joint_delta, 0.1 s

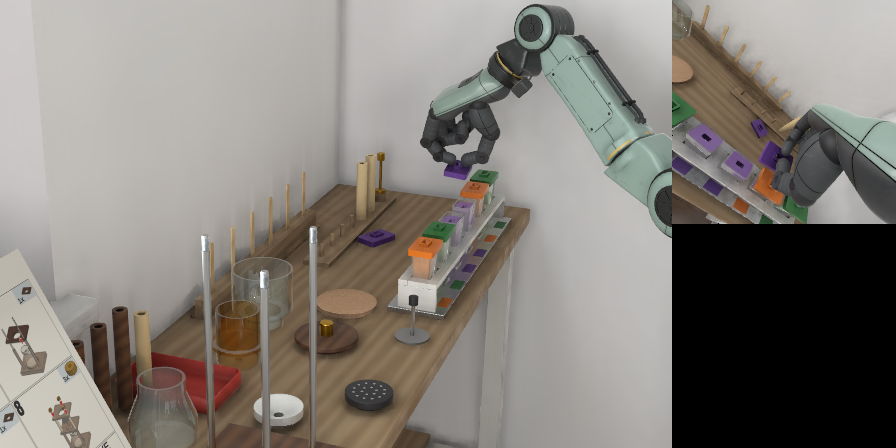R joints -21 5 124 12 -94 -29, 507 216 136, 11 -9 -99, 62 78 0, 0, tips 22 41 129, 25 67 131, 8 53 78, -14 51 70. Torso joints 653. Base. Camera -1054 955 681, 88 -30 -35, -32 -95 1

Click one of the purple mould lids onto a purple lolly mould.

R478475526476504542499t500504498i501496498m500500500r500500500 B500500500
